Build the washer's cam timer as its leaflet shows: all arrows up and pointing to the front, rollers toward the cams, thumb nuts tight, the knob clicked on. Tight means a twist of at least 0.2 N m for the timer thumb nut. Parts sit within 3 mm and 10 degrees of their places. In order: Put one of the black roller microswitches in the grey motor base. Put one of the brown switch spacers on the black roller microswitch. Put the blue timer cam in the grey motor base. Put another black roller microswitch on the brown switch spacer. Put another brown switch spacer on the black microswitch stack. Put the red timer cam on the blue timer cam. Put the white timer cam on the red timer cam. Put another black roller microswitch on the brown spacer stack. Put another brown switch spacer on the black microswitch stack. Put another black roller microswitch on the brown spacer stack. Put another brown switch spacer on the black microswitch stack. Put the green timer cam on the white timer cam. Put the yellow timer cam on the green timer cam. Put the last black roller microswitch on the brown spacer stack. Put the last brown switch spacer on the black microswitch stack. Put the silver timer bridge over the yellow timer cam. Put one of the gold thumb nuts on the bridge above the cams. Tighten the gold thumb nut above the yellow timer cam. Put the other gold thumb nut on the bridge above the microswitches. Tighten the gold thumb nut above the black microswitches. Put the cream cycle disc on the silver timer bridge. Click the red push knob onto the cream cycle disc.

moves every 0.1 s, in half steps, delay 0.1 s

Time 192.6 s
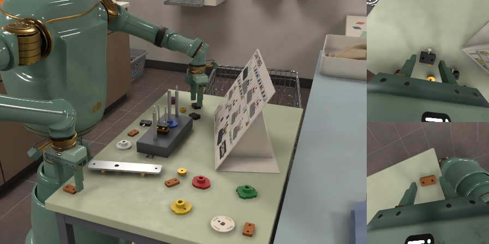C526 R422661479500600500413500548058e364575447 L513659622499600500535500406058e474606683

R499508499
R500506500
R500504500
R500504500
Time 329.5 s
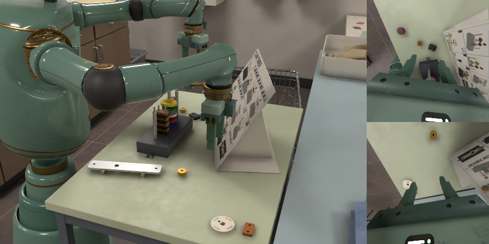C526 R521625475499600501538500593058e461570436 L508617606499600500574500432057e454571653

R540518417499502499500
R539522415499504499500
R540530417
R542538418499502499500
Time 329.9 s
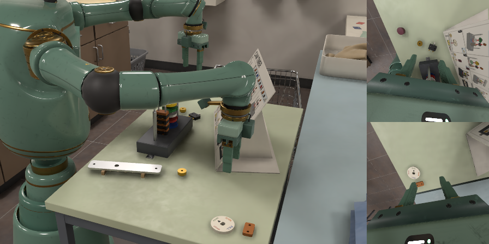C526 R530630456499600501540500592058e461572436 L508617606499600500574500432057e454571653

R538550432499502499500
R532560446
R524564461499502499500
R517564471
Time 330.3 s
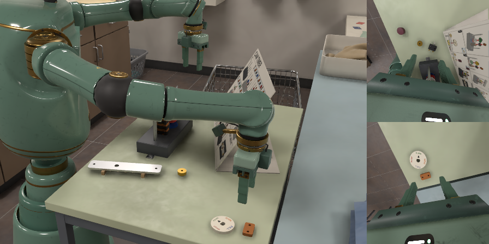C526 R537642442499600500540500591058e465576440 L508617606499600500574500432057e454571653

R511560485
R506552495
R504542499
R503534500
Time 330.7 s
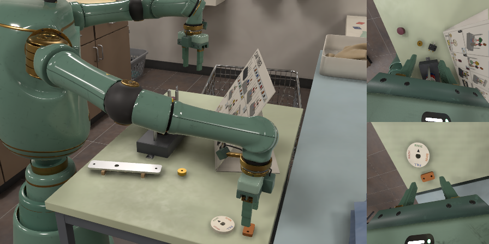C526 R539654439499600500541500591058e469582444 L508617606499600500574500432057e454571653

R501522501
R500512500
R500504500
hold
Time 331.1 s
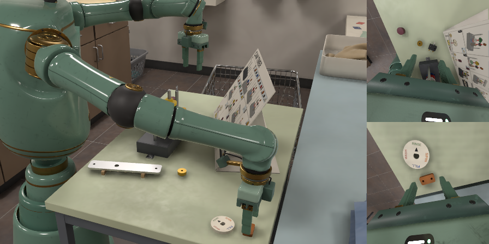C526 R540659439500600500541500591058e470584446 L508617606499600500574500432057e454571653

hold
Re501494507 L500510494500504500500
L502526487500506500500
L504546480500508500500
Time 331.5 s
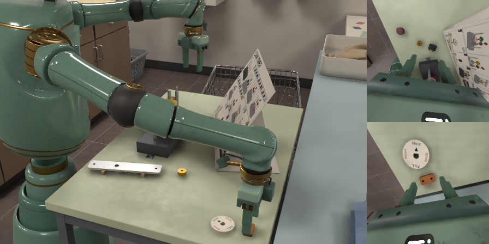C526 R540659439500600500541500591058e471584447 L508618605499600500572500431057e454572652

L505568473500510500500
R501498499 L508578473501510499500
L507582478501510499500
L505584482499510499500
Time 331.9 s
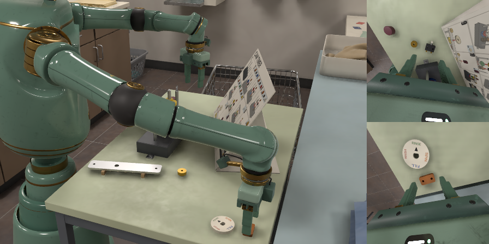C526 R540659438500600500541500591058e471584447 L510633600499600500567501426057e455580648

L502586485499508499500
L499584493
L497576497500502497500
L497558500
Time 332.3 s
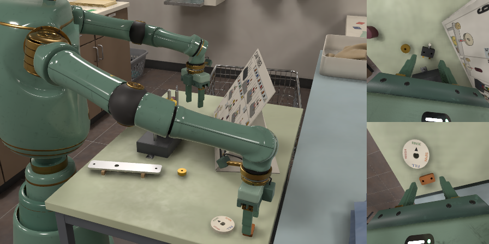C526 R540659438500600500541500591058e471584447 L510652597499600500564501423057e455592643

L500536500
L500518500
hold
hold
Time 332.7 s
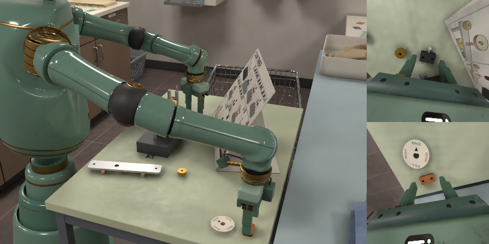C526 R540659438500600500541500591058e471584447 L510659597500600500563500423057e454598642

hold
L500500503
L500506503
L500510503
L500510503
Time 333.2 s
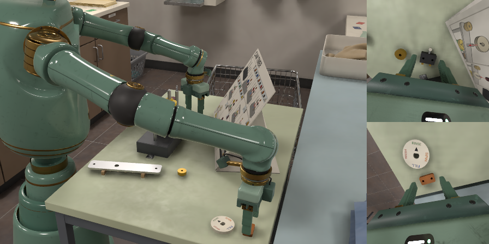C526 R540659438500600500541500591058e471584447 L510660597500600500563500423057e453598642

L501508501
L500510500
L499508501
L499506501
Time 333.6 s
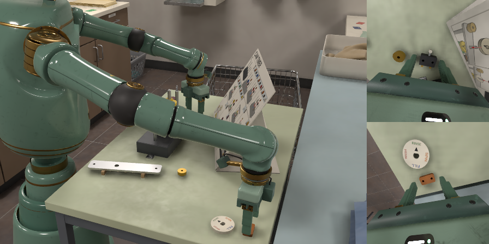C526 R540659439500600500541500591058e471584447 L511662598500600500563500423057e453599642

L499504501
hold
hold
hold
L500500500500500500472
